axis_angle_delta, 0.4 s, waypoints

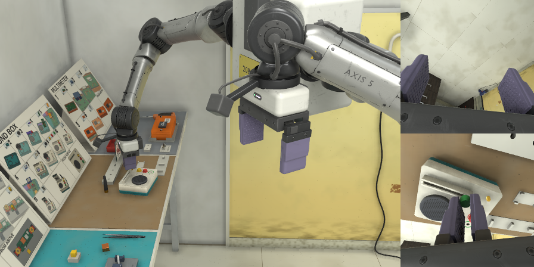R 325 -425 76, 0 0 -100, -12 -99 0, 12. L 368 441 531, 0 0 -100, 0 -100 0, 94. Base. Camera 737 947 847, -40 -81 -42, -89 46 -2

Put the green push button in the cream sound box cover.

right position: -8.1 2.4 -0.1; rotation: 0.02 0.08 -1.00 3.2; gripper: 0.0
left position: 0.0 0.0 0.0; rotation: 0.61 0.69 -0.38 0.1
base: 0.0 0.0 0.0
